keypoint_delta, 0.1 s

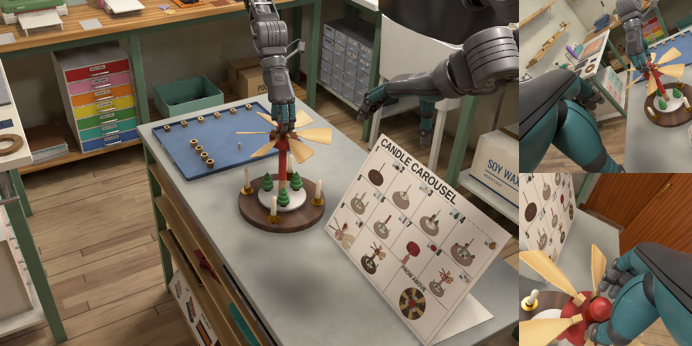R 58 686 1178, 0 100 0, 19 0 -98, 42, tips 15 18 124, 24 76 125, 6 75 125, -10 40 66. L 249 496 838, -14 98 11, 77 18 -61, 96, tips 15 12 123, 21 -106 124, 4 -106 125, -13 -107 122. Base. Camera 956, 0 58 81, 100 1 0

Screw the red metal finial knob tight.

R499500500481500498519500502t501499500i500500500m500500500r500500500 L500500500 B500500500
